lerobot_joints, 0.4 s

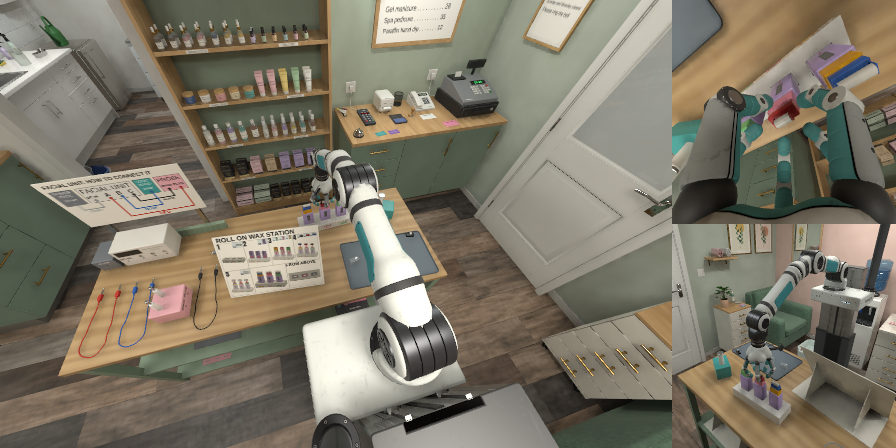R joints -3 70 51 -1 59 1, 775 36 185, 0 -2 -100, 100 5 0, 52, tips 0 -34 146, 36 -12 146, 20 27 147, -20 28 147, -35 -12 147. Torso joints 924. Base. Head -14 53. Camera 17 169 1002, 58 -15 -80, -25 -97 0
{"j1.pos": -3.1, "j2.pos": 70.2, "j3.pos": 50.8, "j4.pos": -1.0, "j5.pos": 58.7, "j6.pos": 0.6, "grip.pos": 33, "thumb_x.pos": 0.0, "thumb_y.pos": -34.2, "thumb_z.pos": 146.4, "index_x.pos": 35.6, "index_y.pos": -11.6, "index_z.pos": 146.5, "middle_x.pos": 20.2, "middle_y.pos": 27.2, "middle_z.pos": 146.8, "ring_x.pos": -19.8, "ring_y.pos": 27.5, "ring_z.pos": 146.8, "little_x.pos": -35.5, "little_y.pos": -11.5, "little_z.pos": 146.8, "t1.pos": 923.6, "forward.pos": 0.0, "left.pos": 0.0, "turn_left.pos": 0.0, "pan.pos": -14.3, "tilt.pos": 52.7}

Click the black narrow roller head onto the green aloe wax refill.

{"j1.pos": -2.9, "j2.pos": 67.4, "j3.pos": 51.6, "j4.pos": -0.1, "j5.pos": 61.0, "j6.pos": -0.2, "grip.pos": 33, "thumb_x.pos": 0.0, "thumb_y.pos": -34.3, "thumb_z.pos": 145.9, "index_x.pos": 32.6, "index_y.pos": -10.6, "index_z.pos": 146.5, "middle_x.pos": 20.7, "middle_y.pos": 27.8, "middle_z.pos": 146.0, "ring_x.pos": -20.1, "ring_y.pos": 27.0, "ring_z.pos": 146.0, "little_x.pos": -32.5, "little_y.pos": -10.5, "little_z.pos": 146.8, "t1.pos": 923.6, "forward.pos": -0.2, "left.pos": 0.2, "turn_left.pos": 0.0, "pan.pos": -14.3, "tilt.pos": 52.7}
